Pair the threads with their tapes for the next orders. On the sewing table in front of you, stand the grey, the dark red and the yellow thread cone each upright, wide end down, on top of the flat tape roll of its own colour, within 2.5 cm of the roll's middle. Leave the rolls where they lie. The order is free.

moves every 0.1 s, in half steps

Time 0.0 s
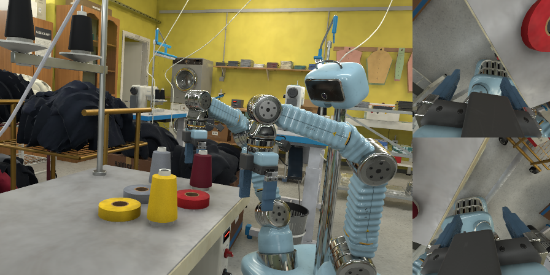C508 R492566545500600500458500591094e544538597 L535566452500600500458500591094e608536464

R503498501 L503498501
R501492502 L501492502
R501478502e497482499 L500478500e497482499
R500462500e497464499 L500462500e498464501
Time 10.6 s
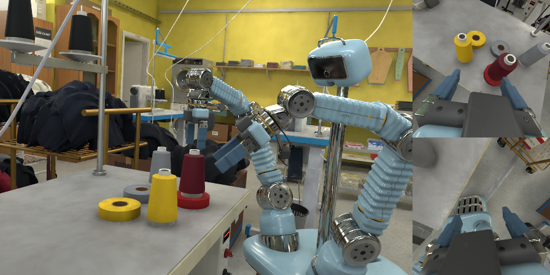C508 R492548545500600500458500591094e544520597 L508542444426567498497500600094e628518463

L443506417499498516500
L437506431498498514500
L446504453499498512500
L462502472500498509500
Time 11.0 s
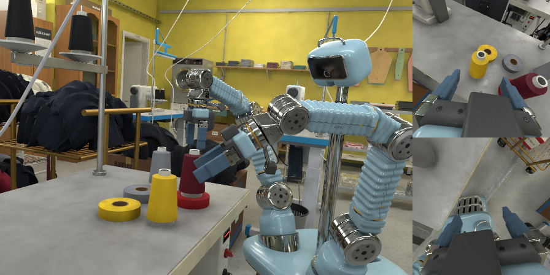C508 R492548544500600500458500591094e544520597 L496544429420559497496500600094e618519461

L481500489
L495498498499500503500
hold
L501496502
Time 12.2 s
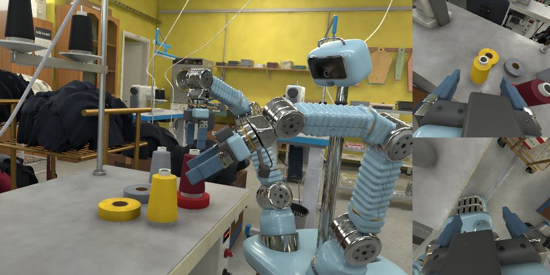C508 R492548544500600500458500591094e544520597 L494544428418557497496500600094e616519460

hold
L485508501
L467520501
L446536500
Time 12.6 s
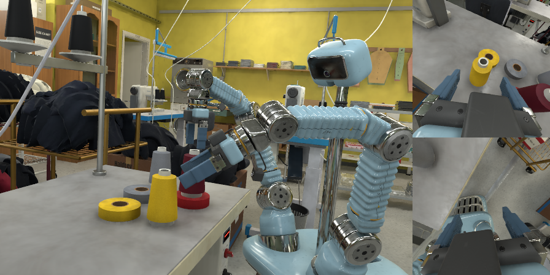C508 R492548545500600500458500591094e544520597 L489547428418557497496500600094e613519460

L435546499
L435546499
L445536498
L463524498
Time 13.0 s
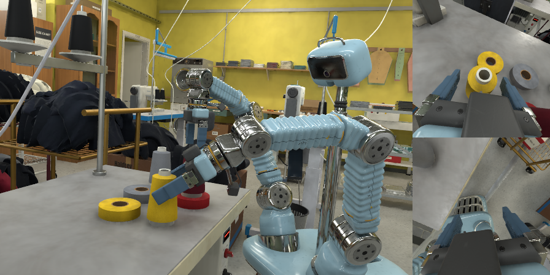C508 R492548544500600500458500591094e544520597 L477557427418558497496500600094e601521458

L478514500
hold
hold
L501496502
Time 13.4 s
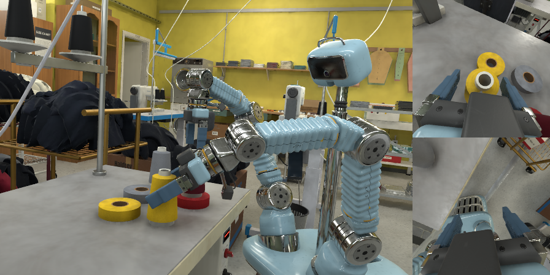C508 R492548545500600500458500591094e544520597 L475558427418557497496500600094e598522457

hold
hold
L503496501500500500460
L503496501500500500460
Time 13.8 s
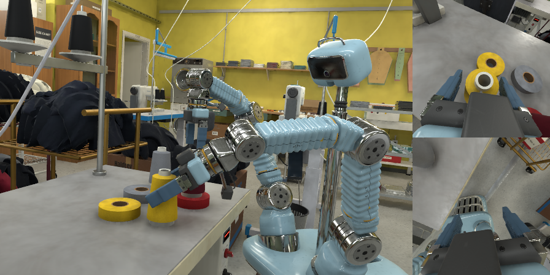C508 R492548545500600500458500591094e544520597 L474558428418557497496500600077e598522457

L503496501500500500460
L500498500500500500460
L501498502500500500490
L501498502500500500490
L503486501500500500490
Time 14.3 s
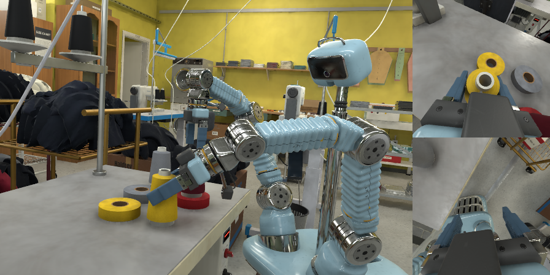C508 R492548544500600500458500591094e544520597 L474558427418557497496500600060e598522457

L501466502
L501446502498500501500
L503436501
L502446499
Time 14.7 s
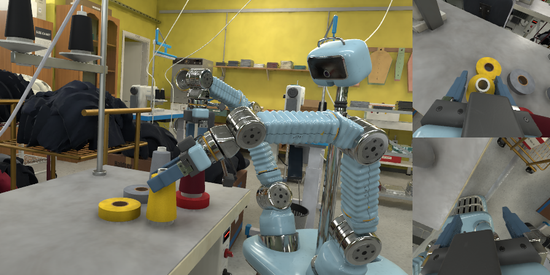C508 R492548545500600500458500591094e544520597 L474551428418558496496500600061e597522458

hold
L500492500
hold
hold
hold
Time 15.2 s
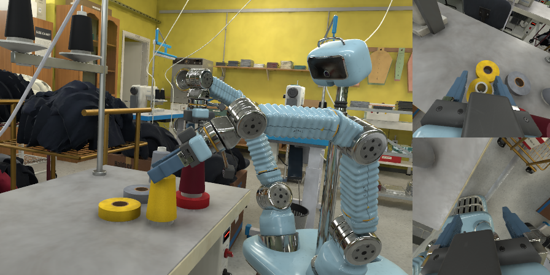C508 R492548545500600500458500591094e544520597 L474546428418557496496500600060e597522458

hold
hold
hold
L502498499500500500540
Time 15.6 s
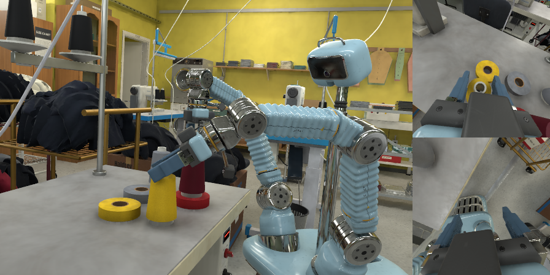C508 R492548545500600500458500591094e544520597 L474546428418557496496500600053e597522458

L502498499500500500540
L502498499500500500537
L503496501
hold
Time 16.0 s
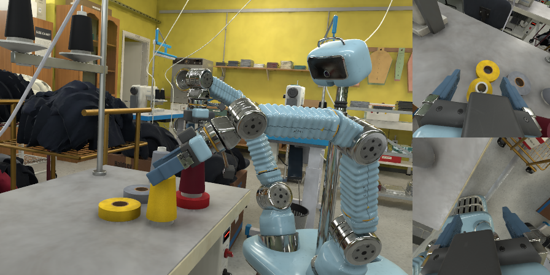C508 R492548545500600500458500591094e544520597 L474546427418557496496500600094e597522458

hold
hold
L502504504500504500500
L501516506500512500500
L499532507500518500500
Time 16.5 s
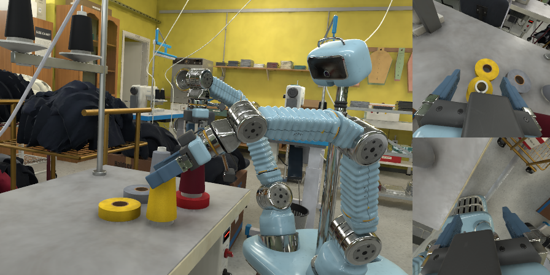C508 R492548545500600500458500591094e544520597 L474549428418558501501500600094e597522458

L498546510500520500500
L499544507501514502500
L502534504500508500500
L503518501
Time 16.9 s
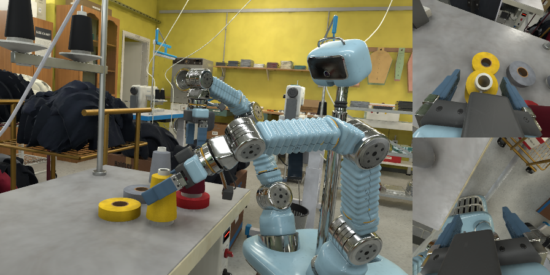C508 R492548544500600500458500591094e544520597 L474557429418557508510500600094e596524454

hold
L501498502
hold
hold
L503498501500500500460
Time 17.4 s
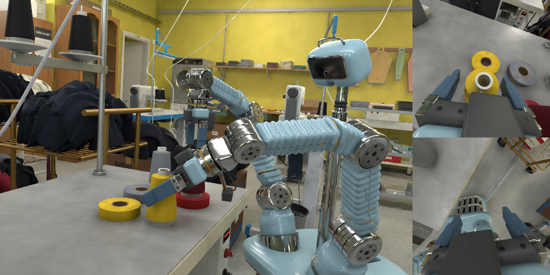C508 R492548545500600500458500591094e544520597 L474558429419558508510500599094e596524454

L503498501500500500460
L501496502500500500460
L501496502500500500460
L501496502500500500460
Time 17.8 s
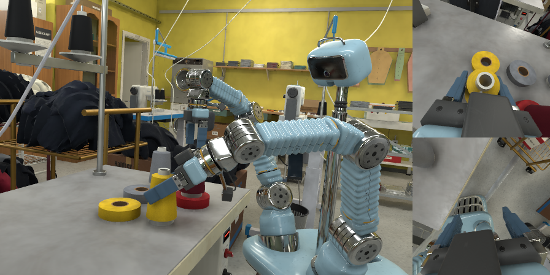C508 R492548544500600500458500591094e544520597 L474558429419558508510500599060e596524454

L503496501501500502490
L503492501500500500490
L503474501500500500490
L501454502
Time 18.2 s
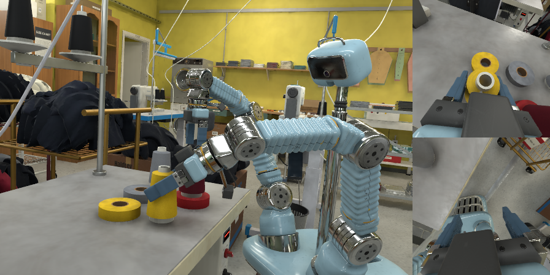C508 R492548544500600500458500591094e544520597 L474555429419558508510500599060e596524454

L500438500
L501438502
L503460501
L503482501
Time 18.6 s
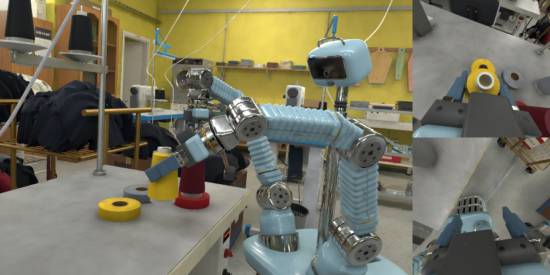C508 R492548545500600500458500591094e544520597 L474546429419558508510500600060e595524455

hold
hold
L498496501
L486496503500498500500
L470496506500494500500
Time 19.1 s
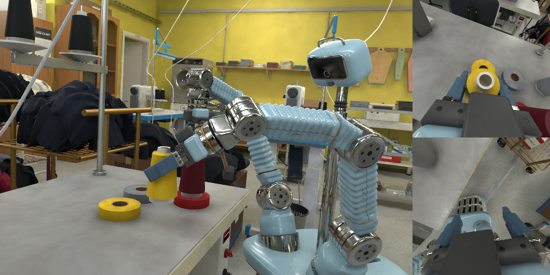C508 R492548544500600500458500591094e544520597 L473546429419558508510500600060e594524455

L446494513498488501500e447510519
L429490515499484503500
L422490518499484503500
L429492515501484502500
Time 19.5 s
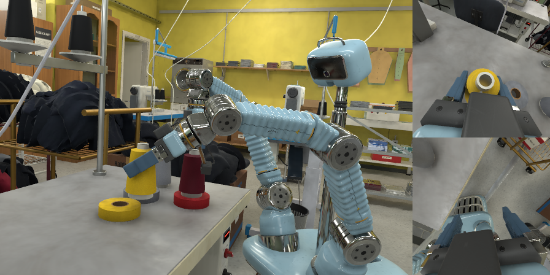C508 R492548545500600500458500591094e544520597 L459545432418557500500500600060e581528460

L444502512500488500500
L456514511498490501500
L475522503
L490524503
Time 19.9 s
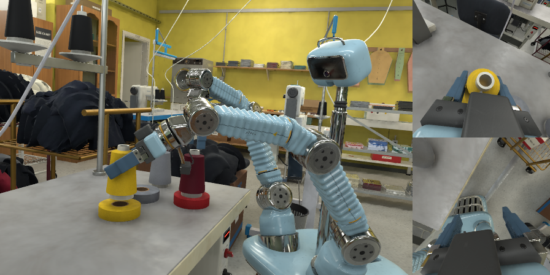C508 R492548545500600500458500591094e544520597 L449548434418557494493500600060e572532463

L500520500
L503512501
L503504501
hold
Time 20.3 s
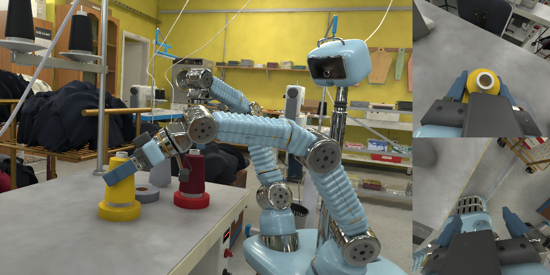C508 R492548545500600500458500591094e544520597 L449552434418557494493500600060e572531463

hold
hold
L502498499500500500534
hold
hold
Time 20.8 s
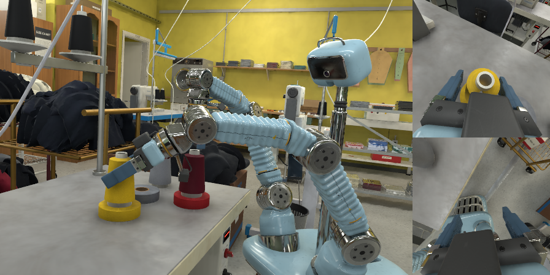C508 R492548545500600500458500591094e544520597 L449552434418557494493500600087e572532463

hold
hold
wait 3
R497496490496498506500 L517488503
R492494479494494514500 L533476504
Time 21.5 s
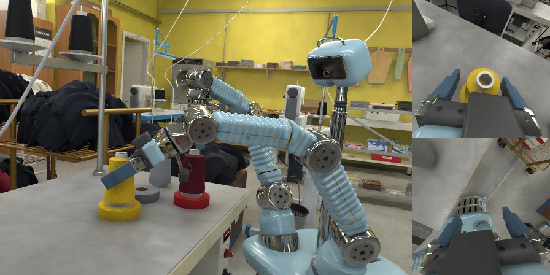C508 R492548544499600499458500591094e544520597 L450551434418557494493500600094e573531463

R487494464489490523500 L555458504
R481494453485486528500 L569446504
R479492448482484531500 L576434505502500499500
R479492448480484532500 L572430502
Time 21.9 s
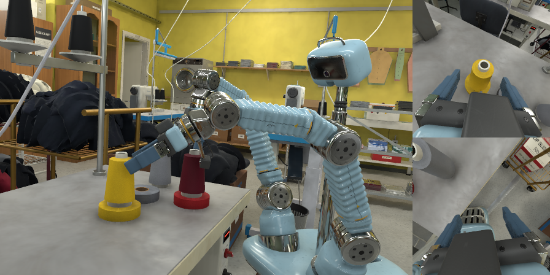C508 R488547535481598489449500586094e547519598 L463541435418557494493500600094e586524463

R479492448480486532500 L553428503
R478490446478486533500 L535430503
R480490445477484531500 L521446505
R482488446477484529500 L513464505
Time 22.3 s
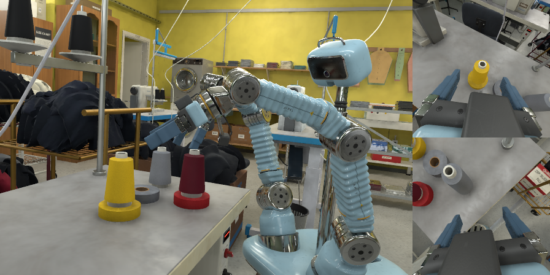C508 R483546524463589473441500580094e552518600 L471528435418557494493500600094e590522464

R482488446477484529500 L506480504
R481488447476484528500
R482488451475486526500
R484488454477488525500
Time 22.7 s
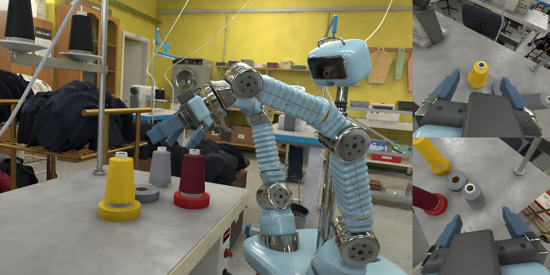C508 R479544513451574455432500573094e555517602 L472526436418558494493500600094e590522464

R489490465481490520500 L503496501
R493494477487492513500
R499494489
hold
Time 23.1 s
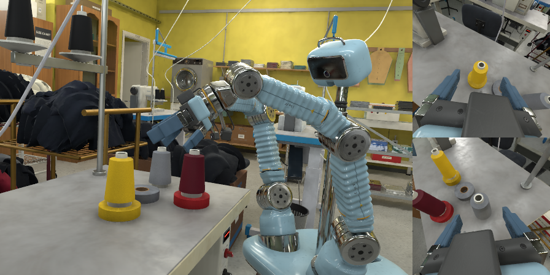C508 R477543507447565445428500570094e557517602 L472526436418558495493500600094e590522464

R502496499
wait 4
R503496501
hold
hold
R491508491
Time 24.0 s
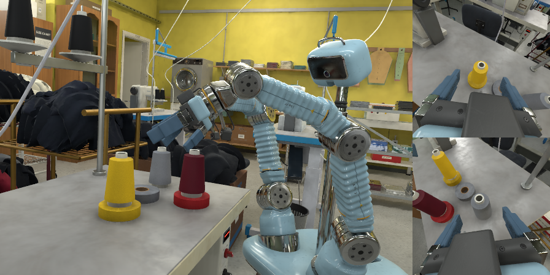C508 R477543507447564445428500570094e557517602 L472526436418557494493500600094e590522464

R480524478
R467542465
R458550456498500501500
R459548458
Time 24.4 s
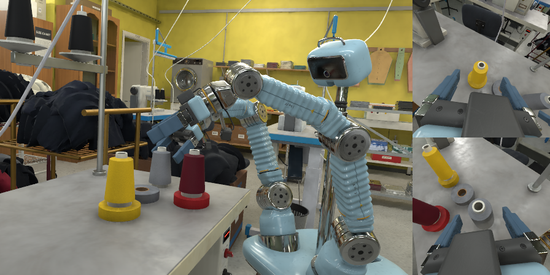C508 R470552499447564445428500570094e548519599 L472526435418557494493500600094e590522464

R466540463
R479526475
R486516485
R495506494
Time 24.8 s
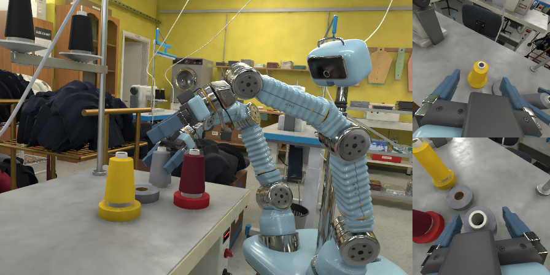C508 R465558495447564445428500570094e540521594 L472526435418557494493500600094e590522464

hold
hold
R503498501500500500460
R503498501500500500460
R501496502500500500460
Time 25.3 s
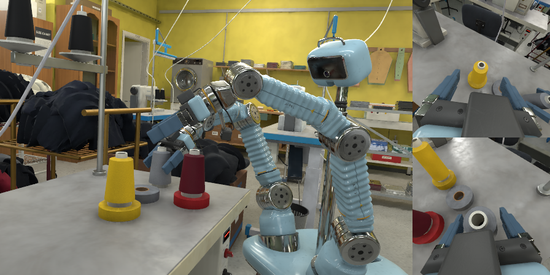C508 R465558494447564445428500570075e540521594 L472526435418557494493500600094e590522464

R500496500500500500460
R500496500500500500460
R503498501500498500490
R503494501500498500490
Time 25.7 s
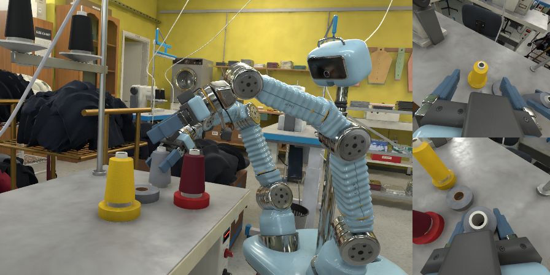C508 R465558494447564445428500569055e540521594 L472526435418557495493500600094e590522464

R503478501500500500490
R501456502
R503440501
R503436501
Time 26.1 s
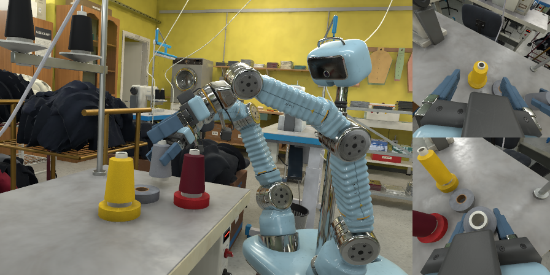C508 R465551494447564445428500569055e540521594 L472526435418557494493500600094e590522464

R500456500
R500482500
hold
hold
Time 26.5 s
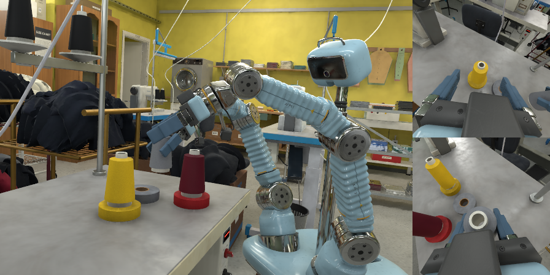C508 R465546494447564445428500569055e540521593 L472526435418557494493500600094e590522464

R498496483500494500500
R495494458500486500500
R489494427500476500500
R487492406499468503500
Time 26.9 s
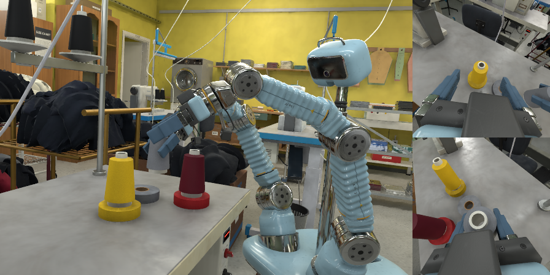C508 R464546486453565440422500562055e533524588 L472526435418557494493500600094e590522464

R484490401498466501500
R487490406498468501500
R490498420498474501500
R490508436498478501500
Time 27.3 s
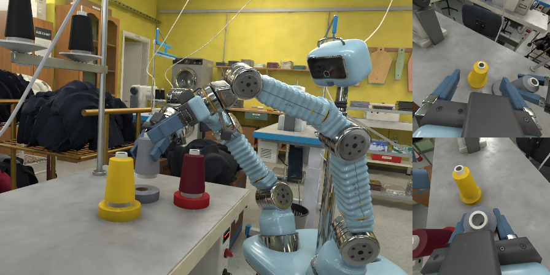C508 R460546467467565431410500543055e520534571 L472526435418557494493500600094e590522464

R494518461498486501500
R497528481
R500524496498498501500
R503516501
